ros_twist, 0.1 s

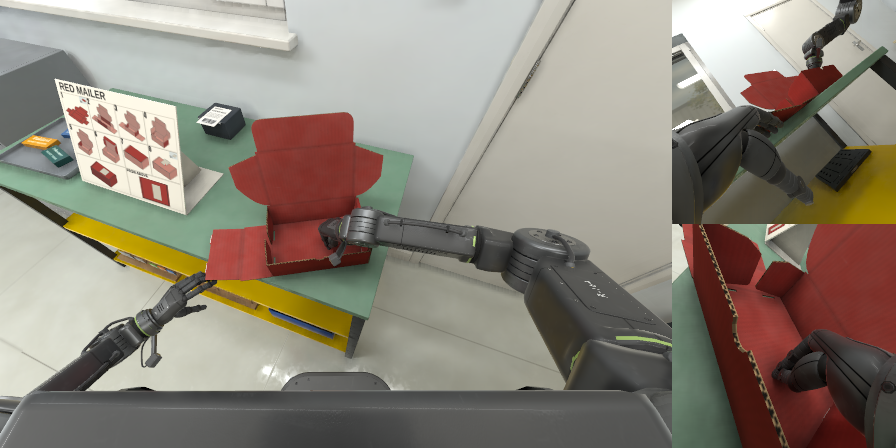R 472 16 774, 0 0 -100, 74 67 0, 0, tips 12 42 102, 18 38 104, 6 41 104, -11 42 102, -23 44 92. L 356 339 717, 54 -57 -62, -43 45 -78, 81, tips 12 11 103, 18 -89 104, 3 -89 105, -11 -90 102, -24 -88 86. Base. Head 0 54. Camera 123 1 1362, 58 0 -81, 0 -100 0

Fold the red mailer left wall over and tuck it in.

right_twist: {linear: {x: 0.000, y: 0.000, z: 0.000}, angular: {x: 0.00, y: 0.00, z: 0.00}}
right_gripper: {position: 0.000}
right_thumb: {thumb_x: 0.000, thumb_y: 0.000, thumb_z: 0.000}
right_index: {index_x: 0.000, index_y: 0.000, index_z: 0.000}
right_middle: {middle_x: 0.000, middle_y: 0.000, middle_z: 0.000}
right_ring: {ring_x: 0.000, ring_y: 0.000, ring_z: 0.000}
right_little: {little_x: 0.000, little_y: 0.000, little_z: 0.000}
left_twist: {linear: {x: 0.000, y: 0.000, z: 0.000}, angular: {x: 0.00, y: 0.00, z: 0.00}}
left_gripper: {position: 0.081}
left_thumb: {thumb_x: 0.000, thumb_y: 0.000, thumb_z: 0.000}
left_index: {index_x: 0.000, index_y: 0.000, index_z: 0.000}
left_middle: {middle_x: 0.000, middle_y: 0.000, middle_z: 0.000}
left_ring: {ring_x: 0.000, ring_y: 0.000, ring_z: 0.000}
left_little: {little_x: 0.000, little_y: 0.000, little_z: 0.000}
cmd_vel: {linear: {x: 0.000, y: 0.000}, angular: {z: 0.00}}
head: {pan: 0.00, tilt: 0.00}
